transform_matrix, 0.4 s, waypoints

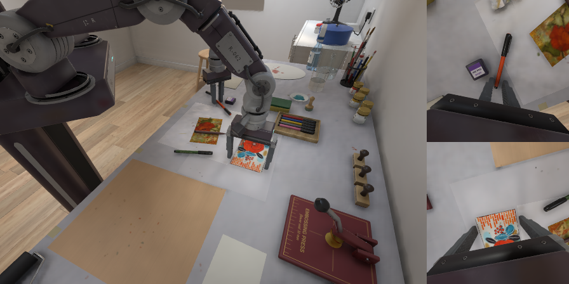R 498 -358 13, 0 0 -100, -72 69 0, 110. L 534 14 15, 0 0 -100, -99 -10 0, 23. Camera 257 -728 482, 24 70 -68, 94 -34 -2
right matrix: -0.689 -0.724 0.000 0.498 -0.724 0.689 -0.002 -0.358 0.002 -0.001 -1.000 0.013; gripper: 0.110
left matrix: 0.103 -0.995 -0.002 0.534 -0.995 -0.103 0.002 0.014 -0.002 0.002 -1.000 0.015; gripper: 0.023

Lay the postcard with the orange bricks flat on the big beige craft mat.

right matrix: -0.690 -0.724 0.002 0.498 -0.724 0.690 -0.004 -0.358 0.001 -0.004 -1.000 0.011; gripper: 0.098
left matrix: 0.092 -0.996 -0.003 0.534 -0.996 -0.092 -0.005 0.014 0.004 0.003 -1.000 0.014; gripper: 0.000
